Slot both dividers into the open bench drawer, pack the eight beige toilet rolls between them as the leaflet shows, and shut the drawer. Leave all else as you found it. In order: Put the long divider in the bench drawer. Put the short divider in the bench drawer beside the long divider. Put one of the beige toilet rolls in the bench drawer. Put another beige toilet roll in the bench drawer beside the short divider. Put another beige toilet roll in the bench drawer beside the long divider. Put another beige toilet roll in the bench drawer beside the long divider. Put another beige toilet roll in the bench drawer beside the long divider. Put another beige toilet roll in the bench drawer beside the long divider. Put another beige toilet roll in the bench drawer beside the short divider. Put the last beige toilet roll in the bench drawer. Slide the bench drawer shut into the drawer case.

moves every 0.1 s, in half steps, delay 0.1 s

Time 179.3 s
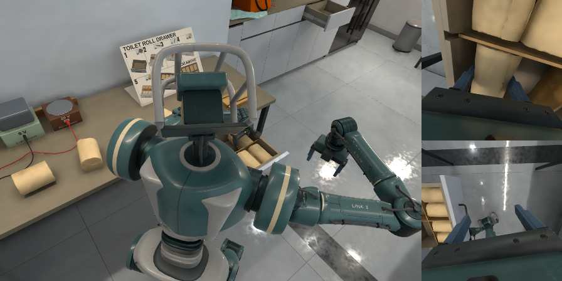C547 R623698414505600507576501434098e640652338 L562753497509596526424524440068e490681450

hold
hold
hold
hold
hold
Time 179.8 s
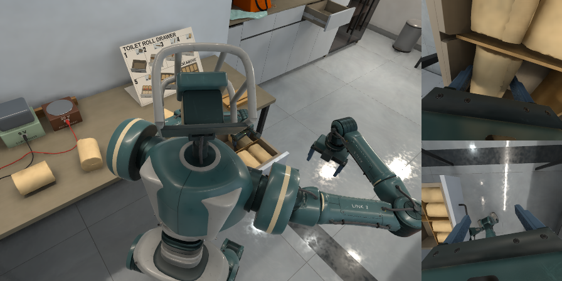C547 R623698414505600507576501434098e640652338 L562754497509596527424524439078e491682449

hold
hold
L498492497
L497482495e486488514
L497472492
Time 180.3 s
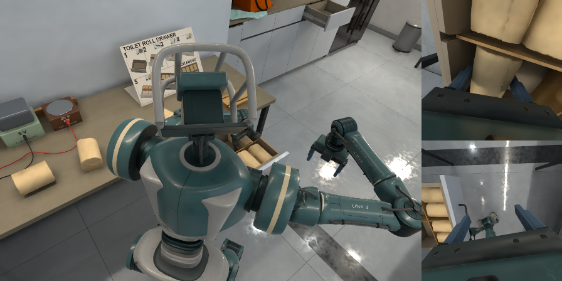C547 R623698414505600507576501434098e640652338 L562753497509596527424524439078e490681450

L496464491500500500500
L493456490
L493454490500500500504
L493444490
L492434491500500500504e477464520
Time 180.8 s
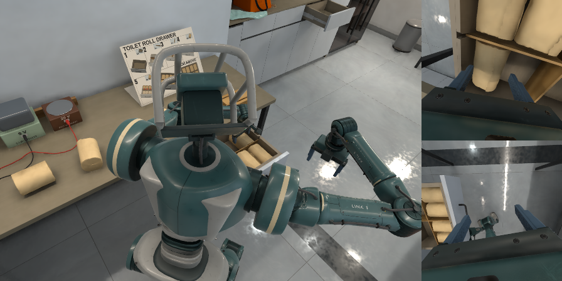C547 R623698414505600507576501434098e640652338 L561741494509596527424525439082e482675456

L483432492498500501500
L468436492497498502503
L446448491494494502500
L423458489489492502500
L411464490488490503500
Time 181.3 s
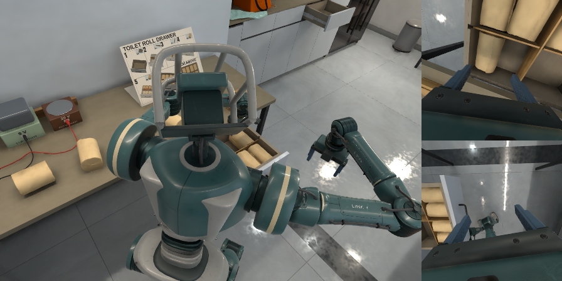C547 R623698414505600507576501434098e640652338 L551724492508597525426522437088e469668461

L410466491489490505505e420480513
L412466491491490504500
L411466493491490504500
L408464492488488503500
L408466489488488503504
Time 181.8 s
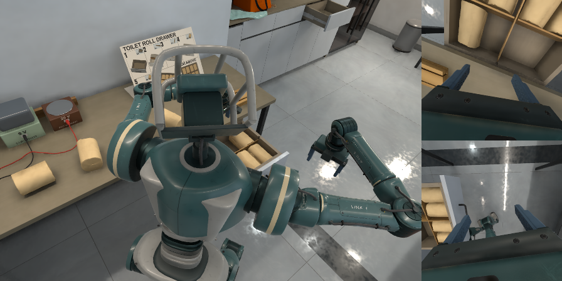C547 R623698414505600507576501434098e640652339 L526715490503599516432514428093e447664463

L410468491489490505500e427480489
L409468494489490505500
L410476498489490502500
L413488503491492501500
L415492506494492502500
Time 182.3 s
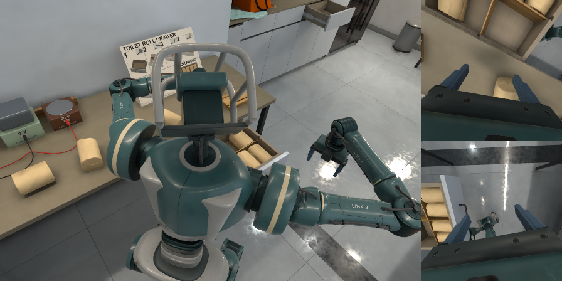C547 R623698414505600507576501434098e640652338 L504707488499600508438506421097e430660460

L416496508494492502504
L417498510493492500500
L420502510494492502500
L436514509496494501497
L456528510
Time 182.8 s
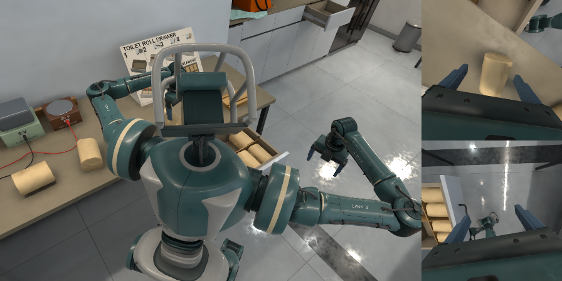C547 R623698414505600507576501434098e640652338 L479706491498600501445500417101e412660450

L472536509500500500497
L483538507
L492536503501500502497
L498532501e500502500
L502526499500500500500
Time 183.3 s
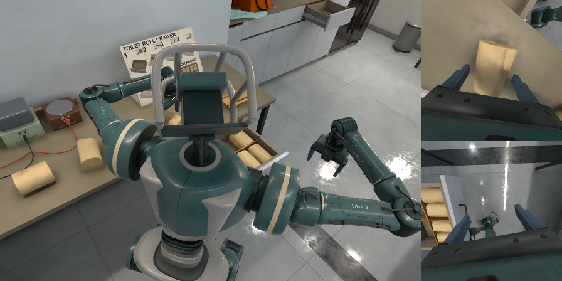C547 R623698414505600507576501434098e640652338 L473715493498600501445500416093e409662448

L500516500
L500508500
hold
L500500500
L500500500500500500497
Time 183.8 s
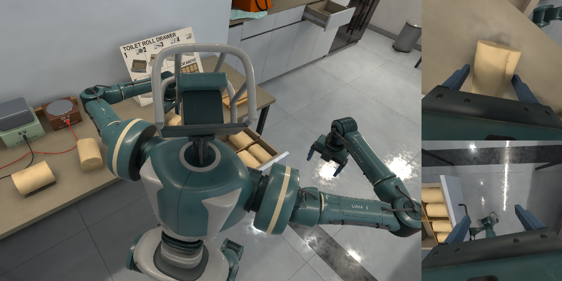C547 R623698414505600507576501434098e640652338 L473719493498600501445500416093e409663448

L500500500500500500508
L500500500500500500497
hold
L500500500500500500497
hold
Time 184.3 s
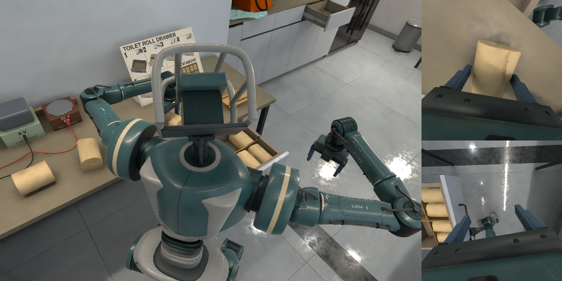C547 R623698414505600507576501434098e640652338 L473719493498600501445500416085e409663448

L500500500500500500497
hold
L500500500500500500497
hold
L500500500500500500497
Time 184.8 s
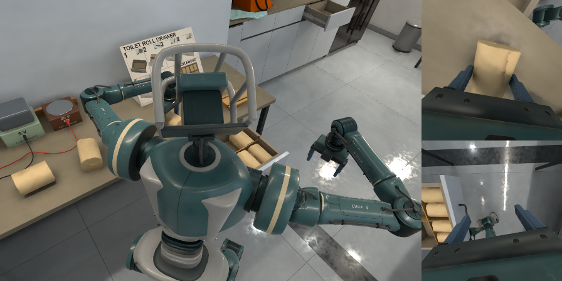C547 R623698414505600507576501434098e640652338 L473719493498600501445500416079e409663448

hold
L500500500500500500497
hold
L500500500500500500497
hold
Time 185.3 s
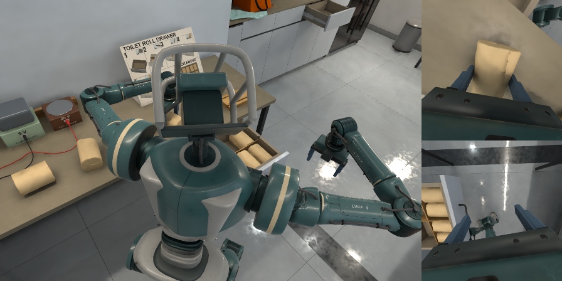C547 R623698414505600507576501434098e640652338 L473719493498600501445500416071e409663448

L500500500500500500497
hold
L500500500500500500497
hold
L500500500500500500497
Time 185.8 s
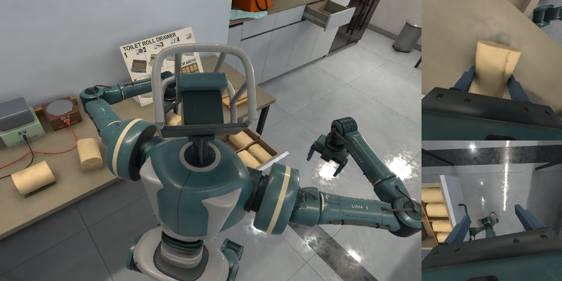C547 R623698414505600507576501434098e640652338 L473719493498600501445500416067e409663448

hold
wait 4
L500494500
L500488500
L500480500
L504474499
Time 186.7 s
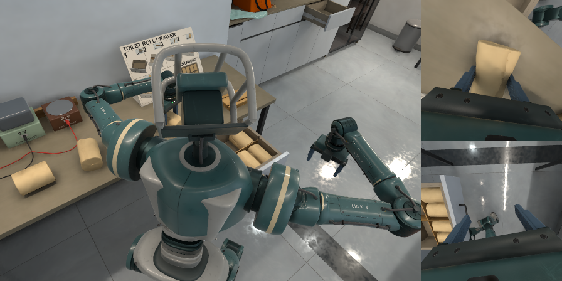C547 R623698414505600507576501434098e640652338 L473718493498600501445500416065e409662448

L519472497500502500500
L537472494500506500500
L552474491500508500500
L561476490500510500500
L567476491500510500500
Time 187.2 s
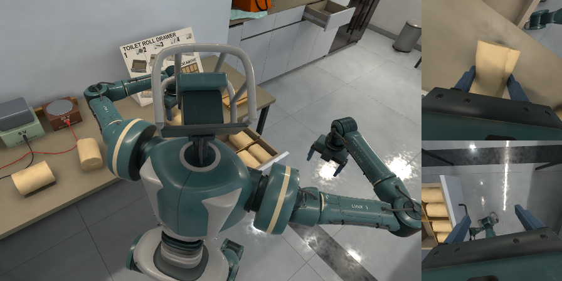C547 R623698414505600507576501434098e640652338 L480711491498600501442500418065e414661452

L568478493500510500500
L575486493500510500500e557492527
L582496493500510500500
L588504494500512500500
L589508496500512500500
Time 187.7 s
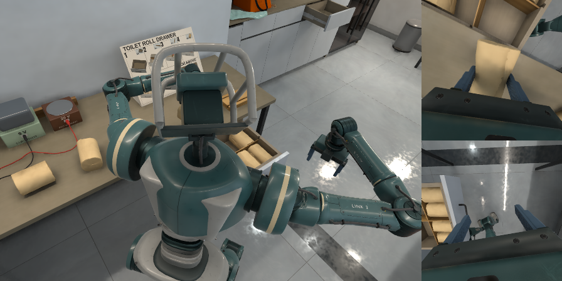C547 R623698414505600507576501434098e640652338 L503707489498600501434500425065e434660461

L590508495500512500500
L592508494502512499500
L590506495501510497500e582496507
Re500502500 L590506495499510498500
L589508496502510499500
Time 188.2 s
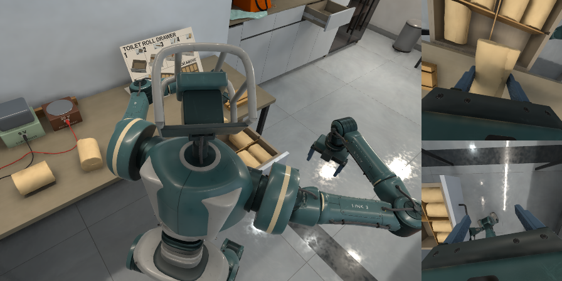C547 R623698414505600507576501434098e640651338 L528709487499600501426500433065e457661463

L583514495502510499500
L563520496502506499500
L541534497500504500500e542506491
L528540498
L519540497
